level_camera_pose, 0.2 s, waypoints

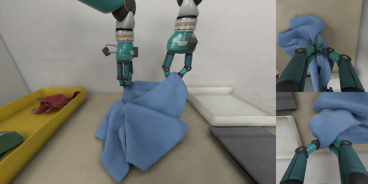R 137 111 349, 0 100 4, -100 0 -1, 0, tips 0 -5 146, 12 11 147, -12 11 147. L -41 139 362, 0 100 4, 25 -4 97, 0, tips 0 8 145, 12 -5 146, -12 -4 146. Base. Head 0 26. Camera 290, 0 44 90, 100 0 0
R534528337500600504400500499000t500500500i500500500m500500500 L490535340500600504525496597000t500500500i500500500m500500500 B500500500 E500500

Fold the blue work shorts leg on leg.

R533521337500600507400500499000t500529481i500476488m500475487 L488525339501600507521493597000t500471482i500522488m500521488
